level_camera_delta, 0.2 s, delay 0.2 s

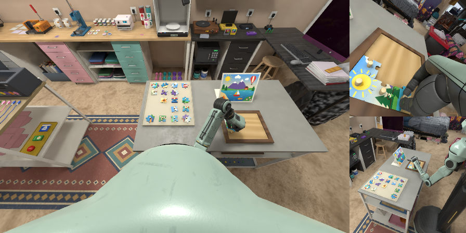R 379 710 369, 5 100 0, 97 -5 -24, 0, tips 20 45 148, 21 70 150, 8 54 76, -14 52 67. Base. Head 0 57. Camera 755, -1 84 54, 100 1 0

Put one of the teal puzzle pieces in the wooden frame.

R499504500500500500501t502511497i501490497m500500500r500500500 B500500500
